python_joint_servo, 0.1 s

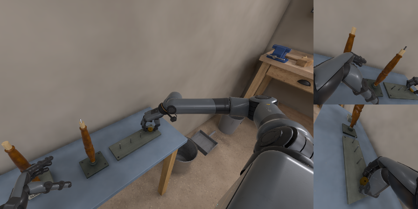R joints 26 73 -44 105 82 -40 -17, 558 -294 30, 0 0 -100, 71 70 0, 28, tips 17 23 124, 26 69 124, 6 65 125, -13 41 67. L joints 9 74 -34 109 -62 12 -166, 533 150 161, 11 -86 -51, -99 -13 0, 96, tips 17 13 122, 29 -106 123, 6 -107 125, -18 -107 121. Torso joints 580. Base. Camera 156 132 676, 51 -59 -63, -70 -71 9
right.servo_j([0.452, 1.282, -0.774, 1.826, 1.435, -0.691, -0.298])
right.gripper.move(0.028)
right.move_thumb(0.017, 0.023, 0.124)
right.move_index(0.026, 0.069, 0.124)
right.move_middle(0.006, 0.065, 0.125)
right.move_ring(-0.013, 0.041, 0.067)
left.servo_j([0.154, 1.285, -0.589, 1.902, -1.074, 0.204, -2.892])
left.gripper.move(0.096)
left.move_thumb(0.017, 0.013, 0.122)
left.move_index(0.029, -0.106, 0.123)
left.move_middle(0.006, -0.107, 0.125)
left.move_ring(-0.018, -0.107, 0.121)
torso.move(0.580)
base.move(0.000, 0.000, 0.000)

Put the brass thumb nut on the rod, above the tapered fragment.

right.servo_j([0.453, 1.278, -0.776, 1.822, 1.433, -0.690, -0.299])
right.gripper.move(0.019)
right.move_thumb(0.017, 0.028, 0.124)
right.move_index(0.026, 0.065, 0.124)
right.move_middle(0.006, 0.059, 0.125)
left.servo_j([0.157, 1.284, -0.592, 1.900, -1.075, 0.204, -2.891])
